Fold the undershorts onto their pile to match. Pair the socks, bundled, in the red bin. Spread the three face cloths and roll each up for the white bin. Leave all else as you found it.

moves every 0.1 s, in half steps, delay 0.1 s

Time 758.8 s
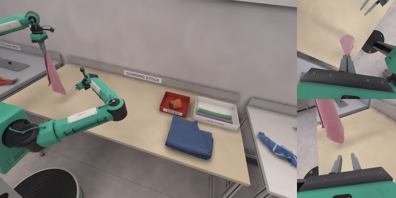C538 R384676501433562542553500585029e473636401 L332618519500600500503500400003e254586473

R463492495504500508500 L497498497501470498500e505492491
R463492495505502508500 L496498499500470500500
R463492495506502507500 L498498499500470500500
R465492496504502506500 L499498497500470500500
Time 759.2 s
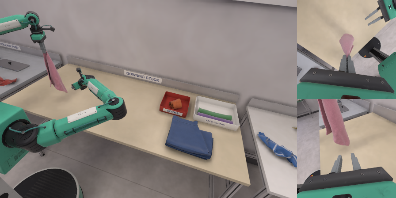C538 R377674500431557544554500584029e473636403 L332618519500600500524500403003e254585471

R465492496504502508500 L497498497500470500500
R463492495504502508500 L497498497500470500500
R463492495504502506500e489488517 L499498497500470500500
R463492495504502506500e490484515 L498500499500470500500
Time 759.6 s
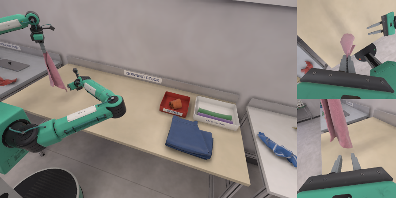C538 R369673500429552547555500583029e471635406 L332618519500600500545500411003e255583470

R466492494506502507500e491488514 L496500499500470500500
R465492496506502507500e490490515 L497498497502470501500
R463492495504500508500e487486519 L499496497502470501500
R466492494504500508500e485482518 L499498497500470500500
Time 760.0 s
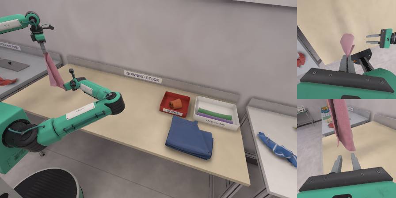C538 R362672499427547550556499583029e469631408 L332618519500600500564500423003e255582469

R465492496504502506500e482476519 L498500499501470498500
R467494496504502506500e480474520 L496498499501472498500
R476496495e486482514 L497498497500482500500
hold
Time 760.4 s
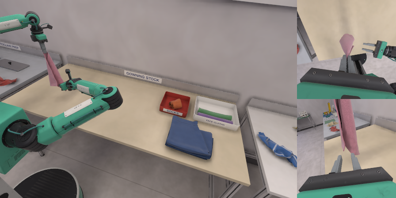C538 R355670499425541552557500582029e465625412 L332618519500600500579500439003e256580467

R499498497 L499498497
hold
hold
hold
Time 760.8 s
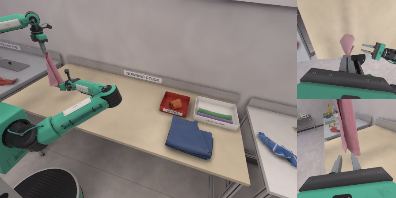C538 R354670499425541552557500582029e465624412 L332618519500600500581500441003e256580467

R497500497
hold
R496500499
hold
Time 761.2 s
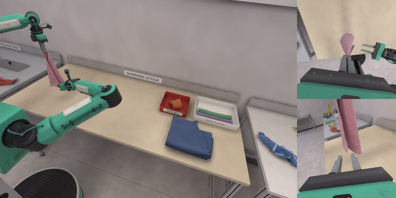C538 R354670499425541552557500582029e465624412 L332618519500600500580500441003e256580467

hold
hold
hold
hold
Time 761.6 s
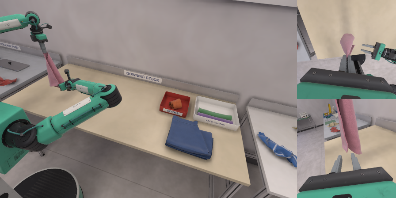C538 R354671499425541552557500582029e464624412 L332618519500600500580500441003e256580467

hold
hold
hold
hold
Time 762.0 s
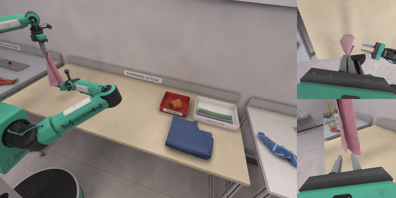C538 R354671499425541552557500582029e464624412 L332618519500600500580500441003e256580467

hold
hold
hold
hold
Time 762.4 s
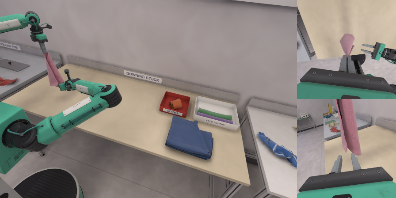C538 R354671499425541552557500582029e464624412 L332618519500600500580500441003e256580467

hold
R496500499
R482508508
R465516519
R457518525
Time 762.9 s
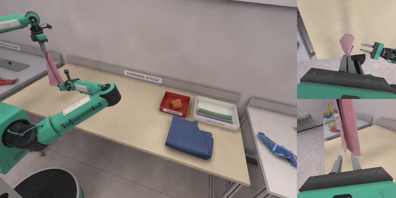C538 R352672500425541552557500582029e463623414 L332618519500600500580500441003e256580467

R457516523502500501497
R463516520500500500497
R468514516
R475512514
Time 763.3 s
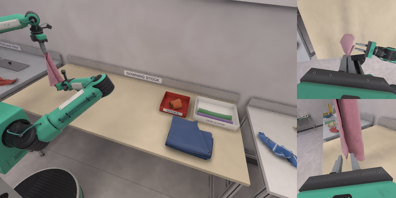C538 R344676506425541552557500582026e453616423 L332618519500600500580500441003e256580467

R479508511
R485506507
R489502502
hold
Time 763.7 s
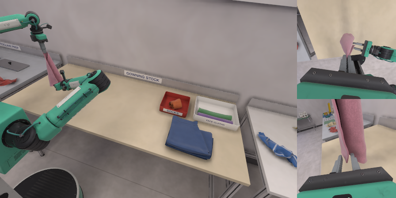C538 R340678508425541552557500582026e447613428 L332618519500600500580500441003e256580467

hold
hold
R499500497500500500492
hold
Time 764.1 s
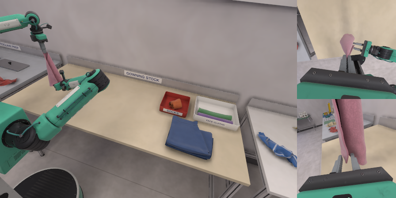C538 R340678508425541552557500582026e446612429 L332618519500600500580500441003e256580467

hold
hold
R499498497502500501491
hold
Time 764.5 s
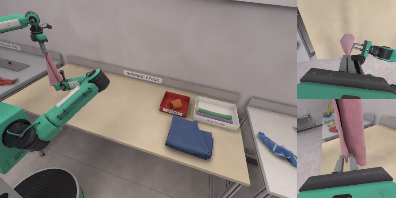C538 R340678508425541552557500582009e446612429 L332618519500600500580500441003e256580467

hold
hold
R497498497500502500495
hold
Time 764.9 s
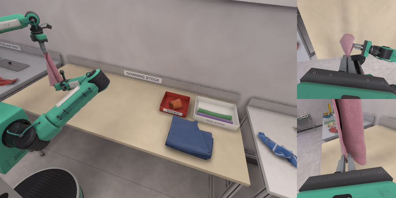C538 R340678509425540552557500582003e446612429 L332618519500600500580500441003e256580467

hold
hold
hold
R499498497500500500490
hold
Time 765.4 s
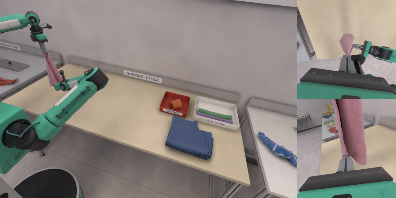C538 R340678509425540553557500582003e444610429 L332618519500600500580500441003e256580467

hold
hold
hold
hold
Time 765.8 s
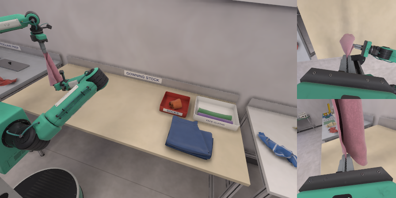C538 R340678509425540553557500582003e445610429 L332618519500600500580500441003e256580467

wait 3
R500500496
hold
hold
R499498497
hold
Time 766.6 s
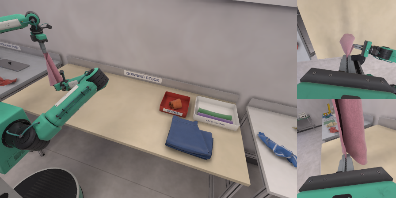C538 R340678508425540553557500582003e445610429 L332618519500600500580500441003e256580467

R499498497
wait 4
R514492486499500497500 L497504501499494497500
R528486476498502495500 L496510505496490494500
R537482475498502495500 L495512507495488492500
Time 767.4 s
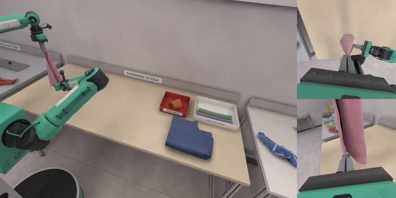C538 R341678508425541552557500582003e446610427 L332618519501600500581499442003e255580467

R534482478497502497500 L495512509496488492500
R534482483497502497500 L497514509496486492500
R533482485496502494500 L498514510496488494500
R533482487496502494500 L497512509496488492500
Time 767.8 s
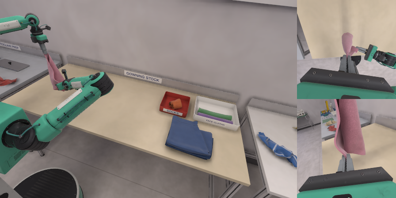C538 R349674503428544553559500581003e454612419 L331621522506600497586493449003e253582469

R532482488496502494500 L497512509496488492500
R531480492495500492500 L497512509496486492500
R533478497490498486500 L498512510497486490500
R535478504489498483500 L498512510498486489500
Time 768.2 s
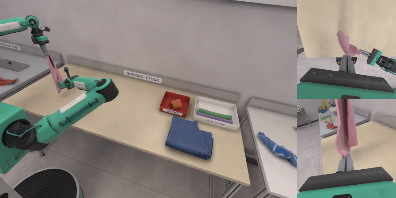C538 R356670501431550552560500580003e461616413 L331625524512599495590487458003e251584471

R533478508489496483500 L498514512496486488500
R534476513489496483500 L498514512495486490500
R536476518489498483500 L500512513497486490500e495508507
R535476521489498483500 L500512511497486490500
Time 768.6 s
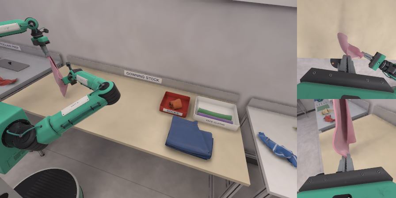C538 R364666503436562545558500582003e463618411 L331628527520598494592479467003e247587473

R535476521489498483500 L500512511498486489500
R534476523489496483500 L500514513498486489500
R531478524489496483500 L500514513497486490500
R530480524487498482500 L502516511497486490500
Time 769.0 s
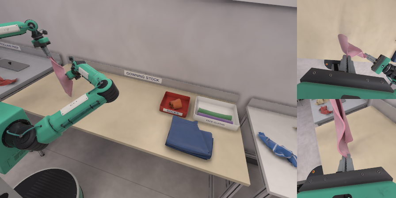C538 R372661508443573538556500583003e460616413 L331631530528596494593472477003e244589474

R528482521490496481500 L502518511497486490500
R527484519492492480500 L501518513498486489500
R527484519495488479500 L501520513498488489500
R527486521496486477500 L502522511500488489500
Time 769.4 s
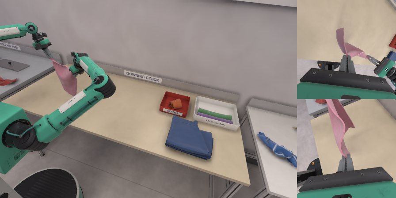C538 R379658513452583530553499585003e455612418 L332635533535594495593465488003e241591475

R525486520496486475500 L504524512500488489500
R525488520496486475500 L503526514500488487500
R525488520496486477500 L501530513500488487500
R525490520496486477500 L501530513500488489500
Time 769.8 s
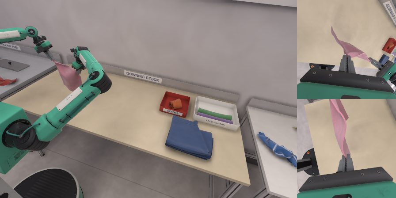C538 R384655518464591523543494590002e449609423 L333641537543590498590457496003e238594477

R522490521496486477500 L504530512500490489500
R522490521496486475500 L506530513500490489500e494516511
R520490520498486478500 L504530512500490489500e495514509
R511494510499492487500 L502516507501492492500
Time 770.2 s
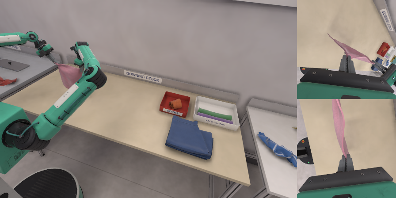C538 R390653523480597516531491595002e440606430 L334649540551586502586449504003e234598478

R504498501 L500504500
hold
hold
hold
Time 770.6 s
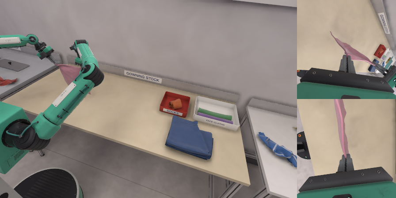C538 R391652525484597515528490595002e439606431 L334650541553585504585447505003e233599478

hold
R501498498 L501498498
R501498498501498498500 L503498499
hold
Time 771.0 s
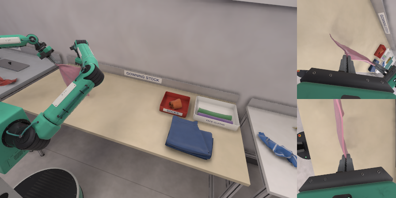C538 R391652525483597515528490595002e439606431 L334650541553585504585447505003e233599478

hold
hold
hold
R501498498 L501498498
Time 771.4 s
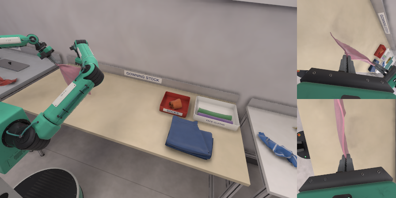C538 R391652525484598515528490596002e438606431 L334650541553585504585447505003e233599478

hold
hold
hold
hold
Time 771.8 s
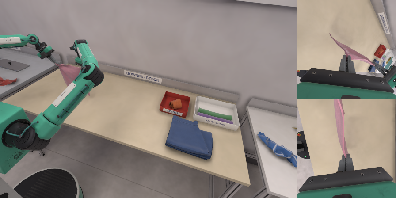C538 R391652525484598515528490596002e438606431 L334650541553585504585447505003e234599479

hold
hold
hold
hold
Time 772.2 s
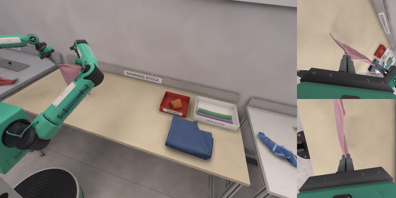C538 R391652525484598515528490596002e438606431 L334650541553585504585447505003e234599479

hold
hold
hold
hold
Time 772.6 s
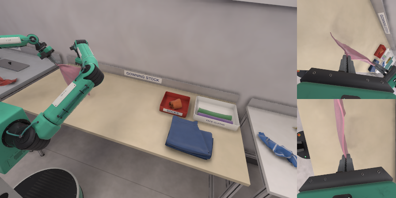C538 R391652525484598515528490596002e438606431 L334650541553585504585447505003e234599479

hold
hold
hold
hold
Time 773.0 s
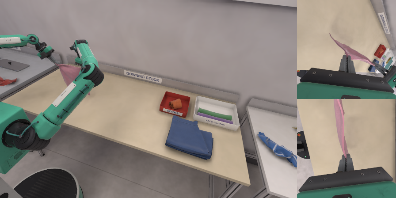C538 R391652525484598515528490596002e438606431 L334650541553585504585447505003e234599479

hold
hold
hold
R506502517 L506502519
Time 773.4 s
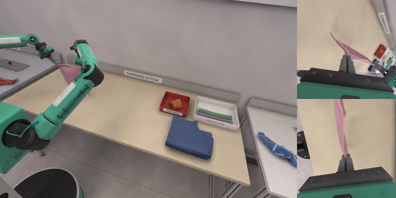C538 R391652525484598515528490596002e438606431 L334650541553585504585447505003e234599479

R511504538499500497500 L511506538
R514510543 L511510545
R513510535500500496500 L510510536
R509508521500500494500 L507506522
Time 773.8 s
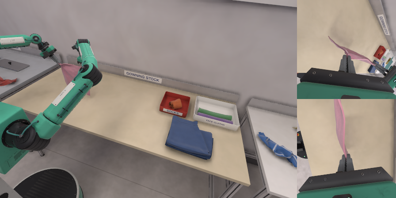C538 R393654531485598514528491596002e434608436 L336652548552585503585448505003e238601482

R506506513e476504519 L506506513500500500500
R505508508501500496500 L504508508
R503510503500500496500 L501512503
R500514494 L498514495
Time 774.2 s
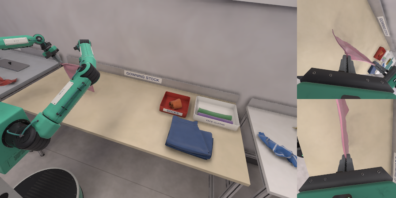C538 R395656535488598514528490596002e431609439 L337654552552585503585448505003e242604484

R496516482503500499500 L494516483
R494514470504500500500 L491514471
R492512463504500500500 L490512464
R492510463504500500500 L488510464
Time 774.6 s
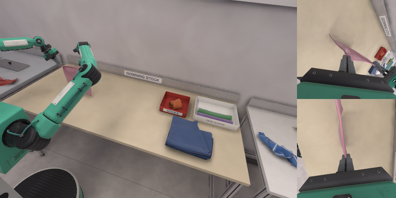C538 R394660532490598515528488595002e435608435 L336658549552585503585448505003e237604483

R490510462505498498500 L488508464
R490506462507498498500 L489506462501500498500
R489504462507500498500 L489506460
R489504460507500498500 L489504460499500497500e468512495
